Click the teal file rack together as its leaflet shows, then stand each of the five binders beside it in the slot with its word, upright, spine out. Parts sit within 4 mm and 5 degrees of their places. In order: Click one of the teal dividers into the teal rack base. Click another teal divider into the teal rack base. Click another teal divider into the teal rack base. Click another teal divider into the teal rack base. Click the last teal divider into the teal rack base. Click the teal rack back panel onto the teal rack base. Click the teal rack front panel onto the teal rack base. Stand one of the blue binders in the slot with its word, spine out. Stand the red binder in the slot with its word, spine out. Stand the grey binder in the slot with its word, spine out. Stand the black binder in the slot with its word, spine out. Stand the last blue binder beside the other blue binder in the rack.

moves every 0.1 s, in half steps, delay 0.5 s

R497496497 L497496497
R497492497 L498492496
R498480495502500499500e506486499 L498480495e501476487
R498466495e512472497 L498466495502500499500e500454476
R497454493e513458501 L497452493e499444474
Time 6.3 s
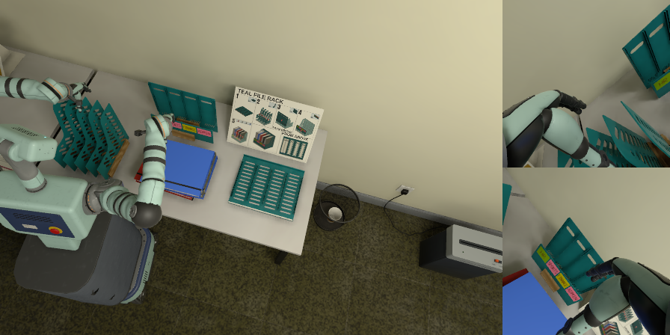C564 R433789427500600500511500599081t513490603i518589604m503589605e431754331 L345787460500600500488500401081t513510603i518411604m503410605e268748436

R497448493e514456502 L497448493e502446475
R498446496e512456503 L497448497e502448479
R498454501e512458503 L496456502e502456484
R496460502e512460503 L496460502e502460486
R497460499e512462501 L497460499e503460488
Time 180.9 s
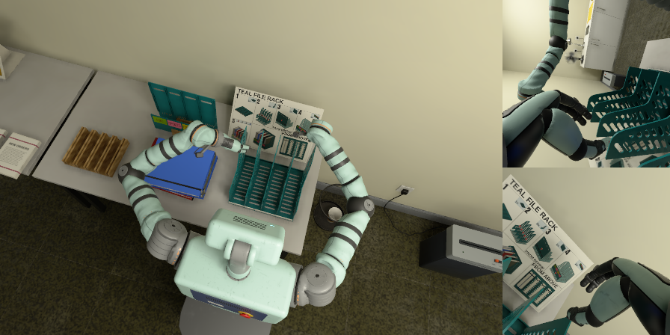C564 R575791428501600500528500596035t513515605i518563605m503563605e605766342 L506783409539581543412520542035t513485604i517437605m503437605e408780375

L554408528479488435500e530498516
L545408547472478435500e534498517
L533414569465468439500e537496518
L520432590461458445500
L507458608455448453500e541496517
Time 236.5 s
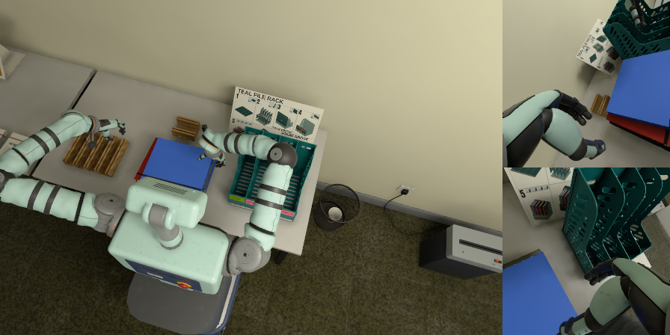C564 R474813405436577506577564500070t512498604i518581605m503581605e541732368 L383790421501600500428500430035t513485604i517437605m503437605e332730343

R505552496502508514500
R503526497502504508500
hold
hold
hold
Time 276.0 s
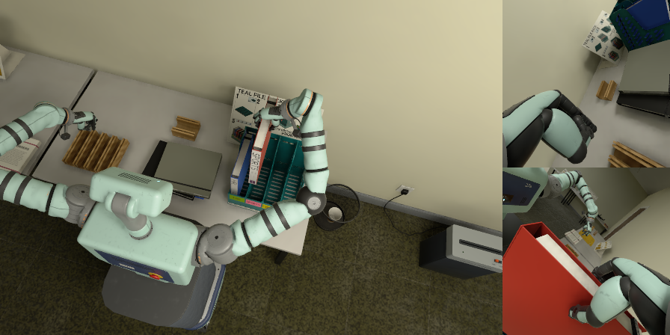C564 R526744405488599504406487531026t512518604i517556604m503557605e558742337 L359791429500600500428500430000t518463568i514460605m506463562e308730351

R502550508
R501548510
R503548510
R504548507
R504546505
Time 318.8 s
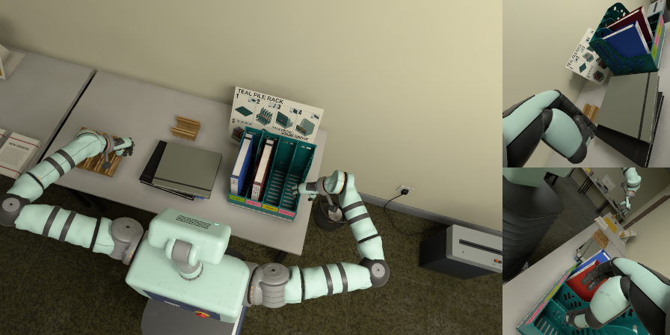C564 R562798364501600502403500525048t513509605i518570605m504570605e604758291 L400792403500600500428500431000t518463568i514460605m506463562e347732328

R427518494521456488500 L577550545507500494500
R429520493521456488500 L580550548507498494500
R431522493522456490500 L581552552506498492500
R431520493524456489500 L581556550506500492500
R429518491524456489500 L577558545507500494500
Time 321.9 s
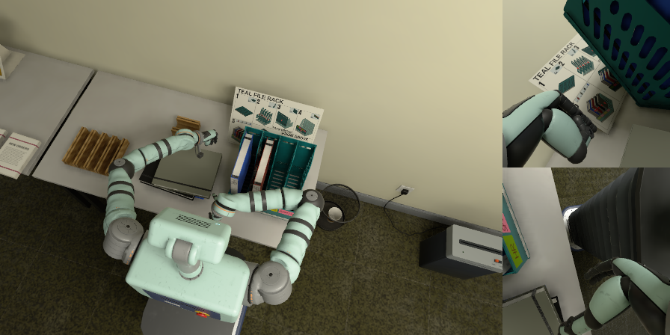C564 R478823363465562571492573432071t513497605i518581605m504581605e564770348 L475848448522597511431523432000t518463568i514460605m506463562e396790381

L501508458
L505506453
L506504448
L504504443t500502501
L503504437
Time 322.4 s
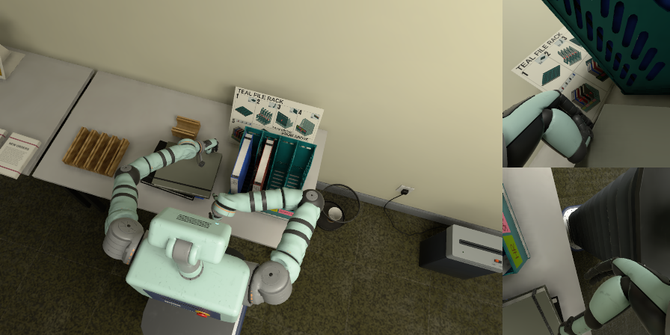C564 R478823363465561571492573432071t513497605i518581605m504581605e564770348 L475860444521597512430524432000t518462567i514460605m506463562e397797378

L500502434
L495500433t500503502
L491500434
L491502438t501502501e473518470
L490504445
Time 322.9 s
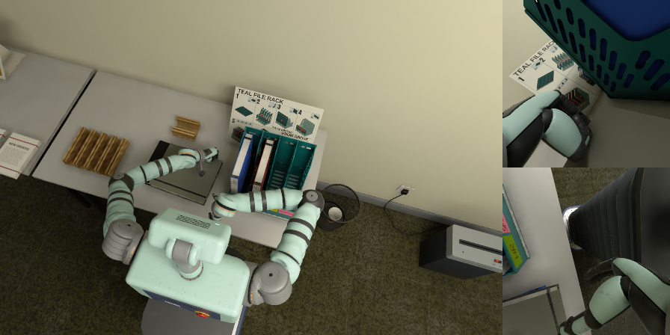C564 R478823363465562571492573432071t513497605i518581605m504581605e564770348 L476860433521597512430523432000t518462567i514459605m506463562e391802373

L494500456i500502499
L499494469
L504488484t500501501
L508482500i500501500
L507478504t499499500i500499500
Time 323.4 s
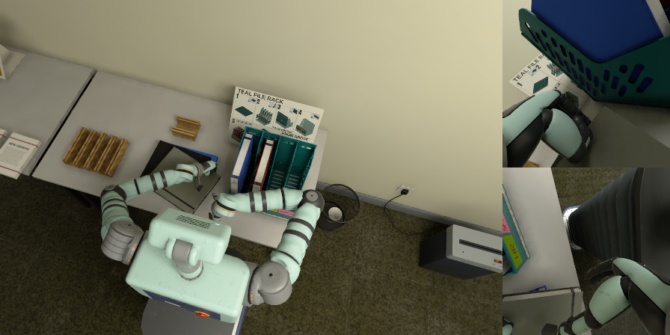C564 R478823363465562571492573432071t513497605i518581605m504581605e564770348 L474860414521597512430523432000t518463567i514459605m506463562e382810362

L504476501i500500501
R498502501502496499500 L501468498t500499499
R493512504505490496500 L499452498
R488530510509480495500 L490438501
R480548518516470491500 L478426504
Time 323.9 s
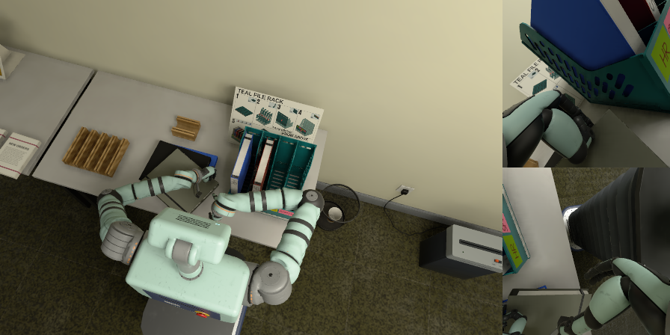C564 R478823363465562571492573432071t513497605i518581605m504581605e564770348 L474857410521597512430523432000t518464568i514460604m506463562e381810362

R475562522520462488500 L463418509
R473570520521458488500e464516512 L448414513
R475574522523458487500 L435416514499500502500
R477576523522460490500 L427426513497500503500
R484568517518466491500 L418438513495500505500
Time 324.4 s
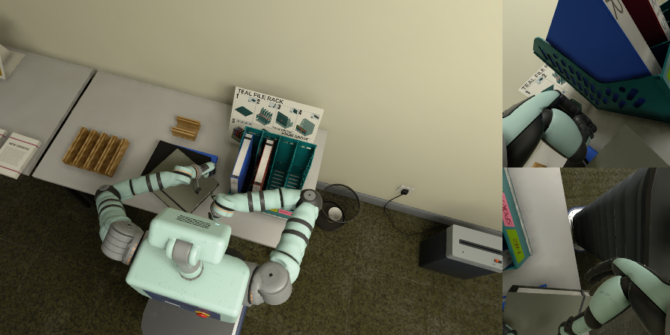C564 R476828365459559570502577436071t513497605i518581605m504581605e560772349 L473845410521597512431524432000t518463568i515460604m506463562e377803365

R493548510512476492500 L408450512494500508500
R497528505507488496500 L399456512495500510500
L395460511495500510500
L393462510495500510500
R501498498500500500500 L394466507495500510500
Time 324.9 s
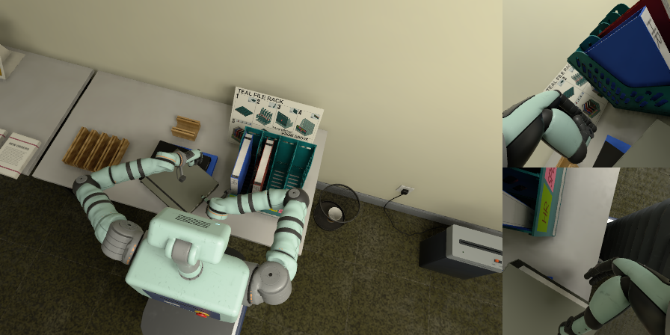C564 R468848372440552561532586459071t513497605i518581605m504581605e551779351 L456824414520597511430522432000t518463567i515460604m506463562e362781364

R501498498 L396466509495500510500
L398462513495500512500
L400462514495500512500
L401468512495500510500
L419474509494500508500
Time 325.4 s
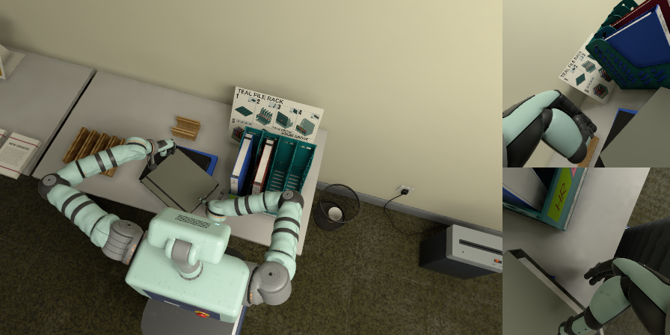C564 R467854373437551558537586466071t513497605i518581605m504581605e549781351 L427814418511599506429512431000t518463567i515460604m506463562e350758351

L448480507
L472486504499500504500
hold
hold
hold
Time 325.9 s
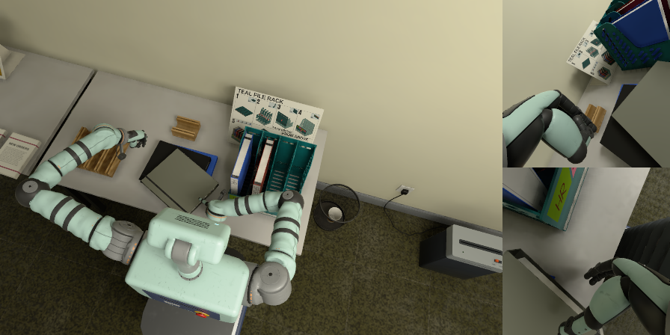C564 R467854373436551558537586466071t513497605i518581605m504581605e549781351 L399805421502600502428503431000t518463567i515460604m506463562e347745342

L501498496
hold
R503496497
hold
hold
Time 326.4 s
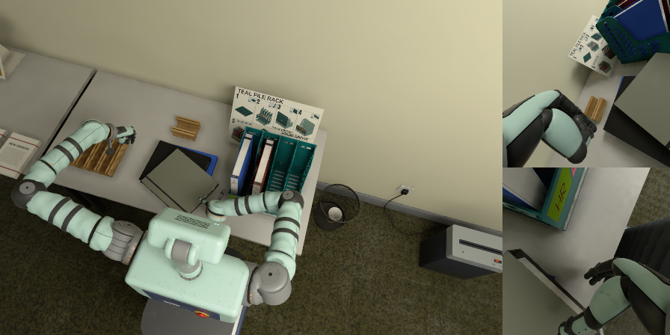C564 R467854373436551558537586466071t513497605i518581605m504581605e549781351 L394803422500600500428500431000t518463567i515460604m506463562e347745342

hold
R500510506500498500500
R496522516502494501500
R484524525502494501500
R474522534t500503500i499496500m500497500 L501496498
R464512535500498500500t500508500i499491500m500492500
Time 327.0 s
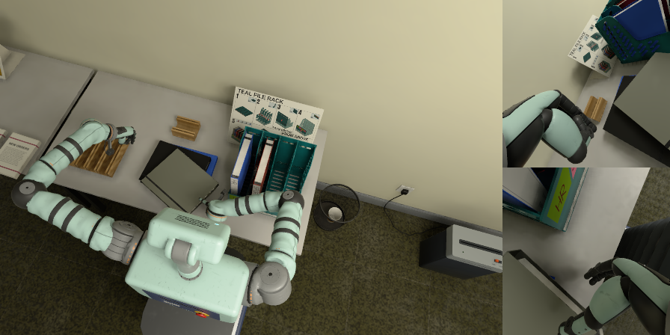C564 R467854373437551558537586466071t513497605i518581605m504581605e550781351 L394803422500600500428500431000t518463567i515460604m506463562e347744342

R461500532t500504500i500499500m500499500
R473494522t500509501i500494501m500497500
R487494512t500501500i500497500m500498500
R497496505t499503500i500496500m500495500
Ri500502500m500495500
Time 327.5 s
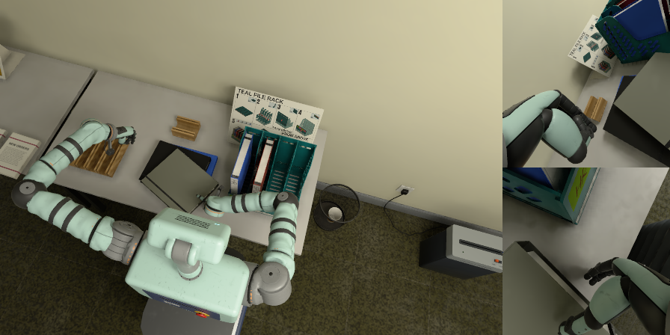C564 R461860381434550556538586467064t513501605i518577605m504577605e543785351 L394803422500600500428500431000t518463567i515460604m506463562e347744342

Rt500502500i500503500
Rt500505500m500495500
Rt500510500m500491500
Rt500510500m500488500
Rt500510500m500488500
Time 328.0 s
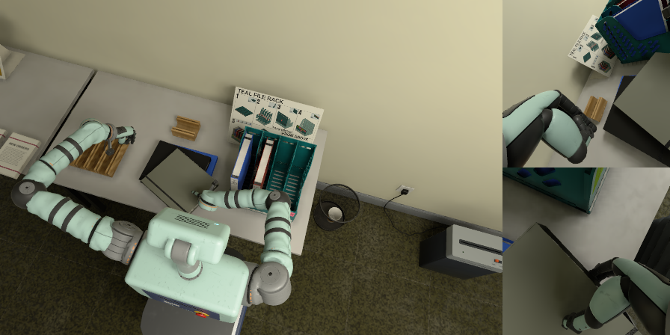C564 R457860385434550556538587468054t513506605i518574606m504572605e539785352 L394803422500600501428500431000t518463567i515460604m506463562e347744342

Rt500510499m500501499
Rt500503499i500498500m500496498
Rt501512497i500490500m500491497
Rt502522493i500483499m500485496
R501496498t503527490i500481498m500484495
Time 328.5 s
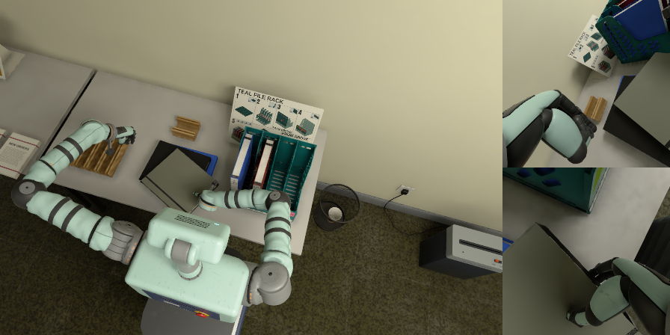C564 R457860385434550556538587468041t513516605i518576605m504563607e539785352 L394803422500600500428500431000t518463567i515460604m506463562e347744342

Ri499486499
Rt503529489i499486498m500482494
hold
hold
hold
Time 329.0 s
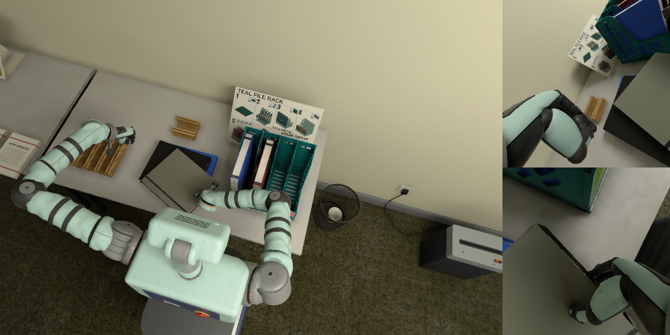C564 R457860385434550556538587468033t513520604i518568605m503564606e539785352 L394803422500600500428500431000t518463567i515460604m506463562e347744342

R503486497
R505472495
R507454490
R511436487e514450513
R511426487
R513420488
R513418488497500497500
